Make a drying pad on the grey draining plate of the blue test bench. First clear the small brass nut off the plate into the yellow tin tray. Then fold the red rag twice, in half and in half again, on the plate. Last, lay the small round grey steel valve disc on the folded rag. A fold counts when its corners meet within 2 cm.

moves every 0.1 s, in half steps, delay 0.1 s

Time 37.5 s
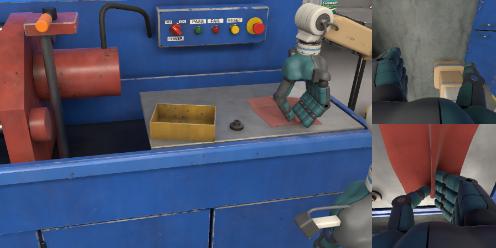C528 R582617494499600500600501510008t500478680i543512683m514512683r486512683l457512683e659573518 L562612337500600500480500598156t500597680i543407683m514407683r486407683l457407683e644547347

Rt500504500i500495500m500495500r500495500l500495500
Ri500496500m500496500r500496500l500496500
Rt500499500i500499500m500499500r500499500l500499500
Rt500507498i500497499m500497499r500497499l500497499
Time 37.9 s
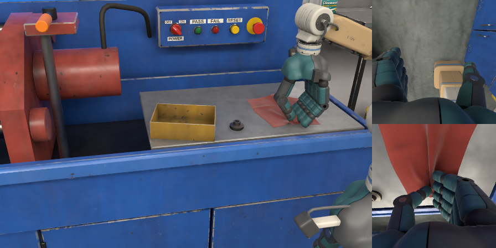C528 R582617494499600500600501510001t500480680i543507683m514507683r486507683l457507683e659573518 L562611337500600500480500598156t500597680i543407683m514407683r486407683l457407683e644547347

Rt500514494i500494497m500494497r500494497l500494497
Rt500520491i500492496m500492496r500492496l500492496
Rm500493497l500493497
Rt500516493
hold
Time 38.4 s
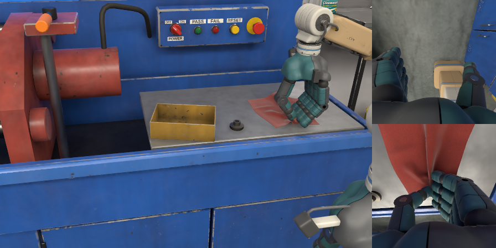C528 R583618494499600500600501510000t500484679i543505682m514505682r486505682l457505682e659574518 L562612337500600500480500598156t500597680i543407683m514407683r486407683l457407683e644547347

hold
hold
hold
hold
hold
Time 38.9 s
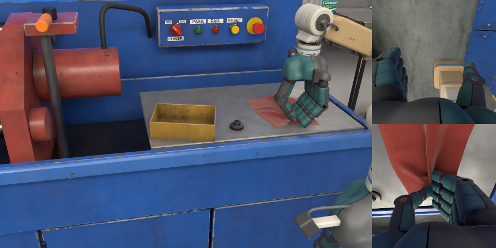C528 R583618494499600500600501510000t500484679i543505682m514505682r486505682l457505682e659574518 L562612337500600500480500598156t500597680i543407683m514407683r486407683l457407683e644547347

hold
R500478502495502505500
R497458505489502508500
R492448510482502514500
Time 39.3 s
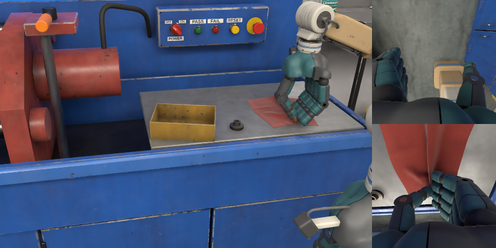C528 R582615494497600497600503509000t500484679i543505682m514505682r486505682l457505682e660573519 L562612337500600500480500598156t500597680i543407683m514407683r486407683l457407683e644547347

R488444512477502519500
R484440513474502521500
R482438512474502521500
R483448509477504519500
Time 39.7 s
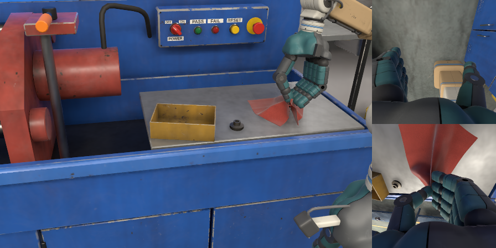C528 R579605496486598483599516506000t500484679i543505682m514505682r486505682l457505682e662565536 L562611337500600500480500598156t500597680i543407683m514407683r486407683l457407683e644547347

R487460507482504514500
R493476503489502508500
hold
hold
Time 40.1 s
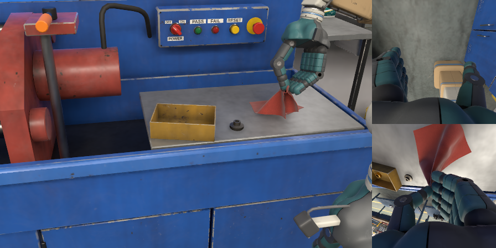C528 R575597497476593472597526501000t500484679i543505682m514505682r486505682l457505682e666555549 L562611337500600500480500598156t500597680i543407683m514407683r486407683l457407683e644547347

hold
hold
hold
hold
hold
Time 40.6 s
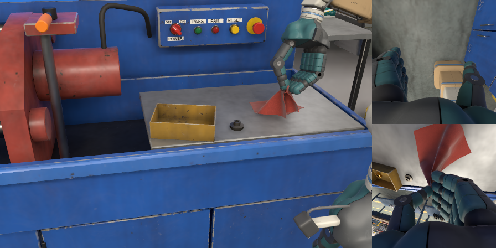C528 R575597498475593471597526501000t500484679i543505682m514505682r486505682l457505682e666555549 L562611337500600500480500598156t500597680i543407683m514407683r486407683l457407683e644547347

hold
hold
hold
hold
hold
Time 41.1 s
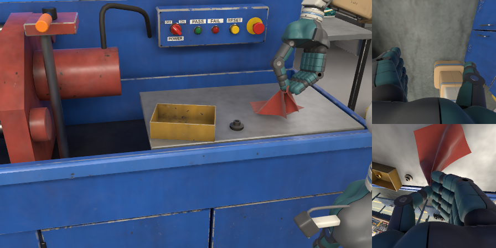C528 R575597498475593471597526501000t500484679i543505682m514505682r486505682l457505682e666555549 L562612337500600500480500598156t500597680i543407683m514407683r486407683l457407683e644547347

hold
hold
hold
R507498497502502512500
